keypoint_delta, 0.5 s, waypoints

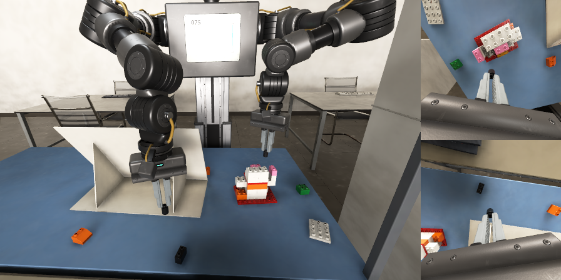R -115 302 367, 0 100 0, -96 0 -30, 8. L 183 279 598, 0 100 1, -80 0 60, 8. Base. Camera 436, -1 38 92, 100 2 0

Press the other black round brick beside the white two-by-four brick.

R576476499495500499505499498 L485504464505501498495501499 B500500500
